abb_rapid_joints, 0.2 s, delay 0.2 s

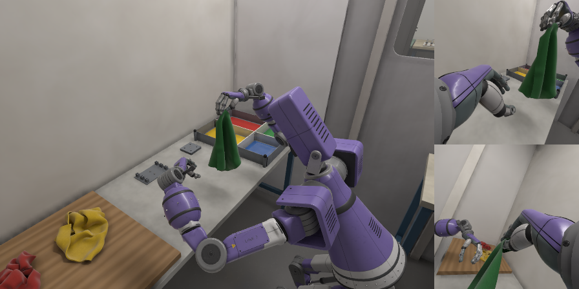R joints 112 27 -23 82 102 -71 -11, 571 -47 1250, 11 74 -67, 36 59 72, 0, tips 15 41 125, 21 52 126, 3 51 126, -13 47 121. L joints 98 57 -42 92 116 -63 7, 559 166 1062, -14 -68 -72, -85 46 -27, 38, tips 15 -20 124, 21 -73 125, 4 -73 125, -13 -74 122. Torso joints 334. Base. Camera -76 843 1760, 52 -68 -52, -80 -59 -2
T_ROB_R: MoveAbsJ [111.7,26.8,-22.9,81.7,101.5,-71.1,-10.8], vmax, fine, tool0;
T_ROB_R: g_MoveTo 0.0;
T_ROB_R: Set_thumb [14.5,40.6,125.2];
T_ROB_R: Set_index [20.7,52.0,126.1];
T_ROB_R: Set_middle [3.5,50.7,126.5];
T_ROB_R: Set_ring [-12.7,46.9,121.4];
T_ROB_L: MoveAbsJ [98.3,57.1,-42.0,92.0,115.7,-63.2,6.7], vmax, fine, tool0;
T_ROB_L: g_MoveTo 38.0;
T_ROB_L: Set_thumb [14.9,-20.3,124.3];
T_ROB_L: Set_index [21.0,-73.2,125.4];
T_ROB_L: Set_middle [4.1,-73.3,125.4];
T_ROB_L: Set_ring [-12.6,-73.8,121.8];
Set_torso [333.7];
Set_base [0.0,0.0,0.0];

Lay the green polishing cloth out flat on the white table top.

T_ROB_R: MoveAbsJ [113.6,22.3,-21.6,70.0,108.6,-79.0,-21.9], vmax, fine, tool0;
T_ROB_R: Set_thumb [17.3,61.5,116.9];
T_ROB_R: Set_index [19.4,39.5,121.3];
T_ROB_R: Set_middle [4.4,42.9,122.6];
T_ROB_R: Set_ring [-12.7,47.0,121.3];
T_ROB_L: MoveAbsJ [98.9,53.7,-42.5,84.6,119.0,-68.3,5.8], vmax, fine, tool0;
T_ROB_L: g_MoveTo 37.7;
T_ROB_L: Set_thumb [14.8,-20.4,124.3];
T_ROB_L: Set_index [21.1,-73.2,125.4];
T_ROB_L: Set_middle [4.1,-73.1,125.5];
T_ROB_L: Set_ring [-12.6,-73.6,121.8];
Set_base [0.1,0.3,0.0];
